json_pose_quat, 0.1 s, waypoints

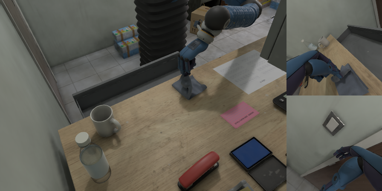R 844 87 516, 0 0 -100, 100 0 0, 116, tips 15 -27 139, 23 111 142, 6 111 142, -11 111 137. L 411 841 231, 4 0 -100, -100 0 -4, 0, tips 16 -30 144, 17 -46 143, 6 -36 69, -9 -36 58. Camera 849 1355 777, -29 -65 -71, -87 48 -9
{"right": {"position": [0.844, 0.087, 0.516], "rotation": [0.000, -0.707, -0.707, 0.001], "gripper": 0.116, "thumb": [0.015, -0.027, 0.139], "index": [0.023, 0.111, 0.142], "middle": [0.006, 0.111, 0.142], "ring": [-0.011, 0.111, 0.137]}, "left": {"position": [0.411, 0.841, 0.231], "rotation": [0.016, -0.708, 0.706, -0.014], "gripper": 0.000, "thumb": [0.016, -0.030, 0.144], "index": [0.017, -0.046, 0.143], "middle": [0.006, -0.036, 0.069], "ring": [-0.009, -0.036, 0.058]}}

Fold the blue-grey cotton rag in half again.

{"left": {"position": [0.376, 0.840, 0.193], "rotation": [0.032, -0.707, 0.705, -0.032], "thumb": [0.016, -0.044, 0.143], "index": [0.018, -0.031, 0.137], "middle": [0.007, -0.037, 0.066], "ring": [-0.009, -0.035, 0.058]}}
